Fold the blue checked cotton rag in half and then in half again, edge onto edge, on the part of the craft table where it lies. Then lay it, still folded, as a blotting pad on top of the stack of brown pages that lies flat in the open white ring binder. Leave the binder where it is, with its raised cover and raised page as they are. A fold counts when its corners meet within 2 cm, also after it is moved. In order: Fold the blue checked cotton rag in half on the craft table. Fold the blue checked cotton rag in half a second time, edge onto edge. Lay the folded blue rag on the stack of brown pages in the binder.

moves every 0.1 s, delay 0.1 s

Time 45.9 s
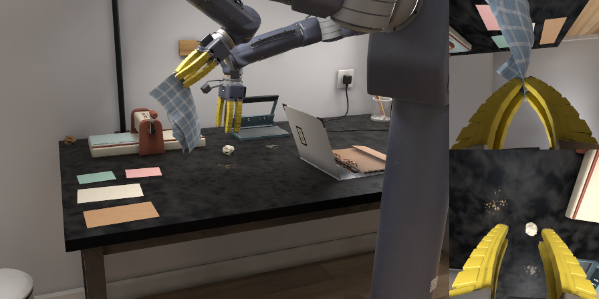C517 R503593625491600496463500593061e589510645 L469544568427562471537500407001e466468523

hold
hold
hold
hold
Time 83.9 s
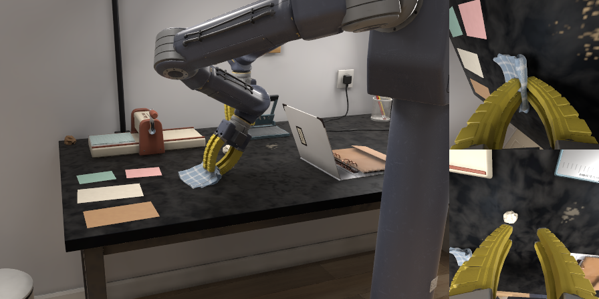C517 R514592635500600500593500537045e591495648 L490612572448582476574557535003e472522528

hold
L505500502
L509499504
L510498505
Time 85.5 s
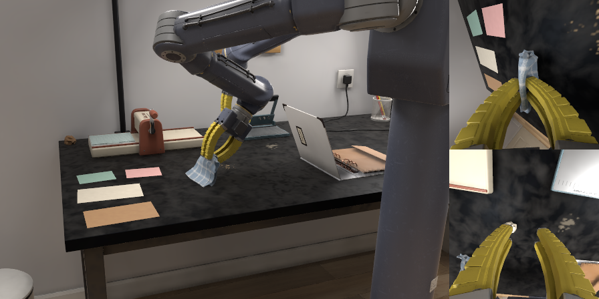C517 R511592644500600499593500537045e590498647 L487601570441576473569565532003e471513533

L474483487495499510500
L472486487494499512500
L471487487493500513500
L471488487494500513500e502489506
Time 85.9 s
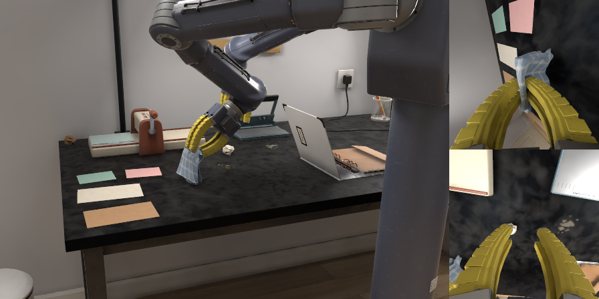C517 R511592644500600500593500537045e590498647 L475594564429563467557578527003e470505533

L471489486494500513500e502492504
L473489487494500512500e502493505
L484493493496500508500
hold
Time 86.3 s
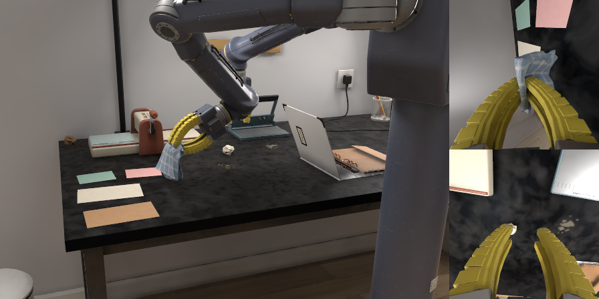C517 R511592644500600500593500537045e590498647 L464589559420546463542589520003e471500535

hold
hold
L500500500
hold
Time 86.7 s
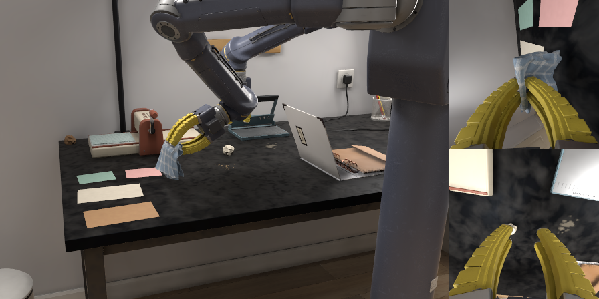C517 R511592644500600500593500537045e590498647 L463589559419545462541589519003e471500536

hold
hold
hold
hold
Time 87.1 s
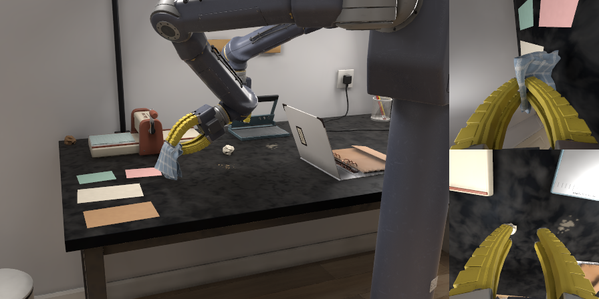C517 R511592644500600500593500537045e590498647 L463589559419545462541589519003e471500536

hold
hold
hold
hold
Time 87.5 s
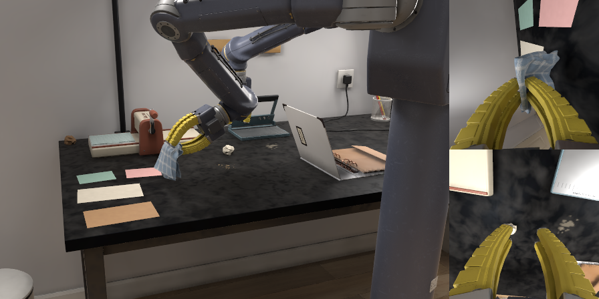C517 R511592644500600500593500537045e590498647 L463589559419545462541589519003e471500536

hold
hold
L494507497
L490514495
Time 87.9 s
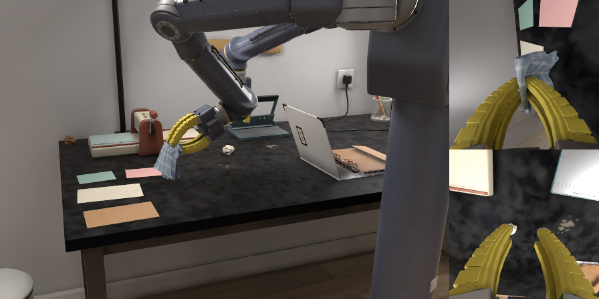C517 R511592644500600500593500537045e590498647 L463589559419545463541589519003e471500536

L496517498
L507517503
L515517507
L518516508e512516513
